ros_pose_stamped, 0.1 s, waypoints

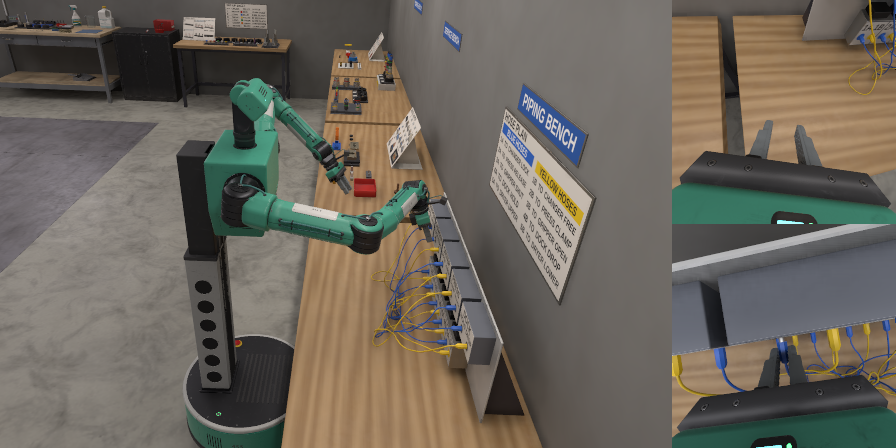R 729 -6 233, 37 -1 -93, -1 -100 0, 13. L 426 415 217, 58 -21 -79, -33 -94 0, 33. Base. Camera 366 -1590 1184, 1 87 -50, 100 1 3
right_pose: {position: {x: 0.7286, y: -0.0065, z: 0.2328}, orientation: {x: 0.982, y: -0.005, z: 0.187, w: 0.003}}
right_gripper: {position: 0.0128}
left_pose: {position: {x: 0.4264, y: 0.4152, z: 0.2170}, orientation: {x: 0.932, y: -0.160, z: 0.320, w: 0.055}}
left_gripper: {position: 0.0328}
base: {forward: 0.0000, left: 0.0000, turn_left: 0.000}

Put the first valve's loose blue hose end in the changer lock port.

right_pose: {position: {x: 0.7373, y: -0.0064, z: 0.2331}, orientation: {x: 0.982, y: -0.004, z: 0.190, w: 0.002}}
right_gripper: {position: 0.0000}
left_pose: {position: {x: 0.4269, y: 0.4151, z: 0.2168}, orientation: {x: 0.933, y: -0.159, z: 0.319, w: 0.055}}
base: {forward: 0.0001, left: 0.0009, turn_left: 0.000}
